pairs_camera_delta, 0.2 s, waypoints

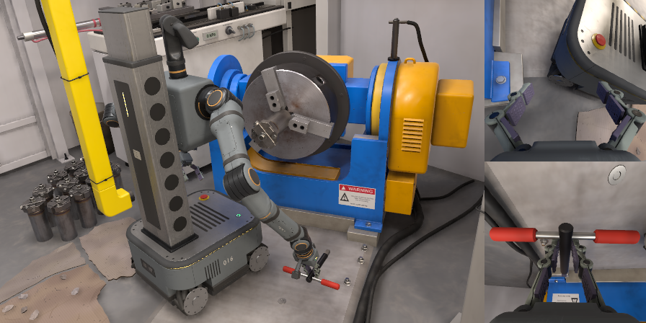R 260 407 1658, 31 66 69, -83 -17 53, 21. L -225 89 2117, 48 83 -29, -52 1 -85, 106. Camera 1267, -8 -89 -45

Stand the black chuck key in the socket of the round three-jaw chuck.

R: position x=+2 y=-1 z=-2 rotation rx=-0.3 ry=-0.1 rz=-0.6 grip=-21 | L: position x=+0 y=+0 z=+0 rotation rx=+0.1 ry=+0.0 rz=+0.0
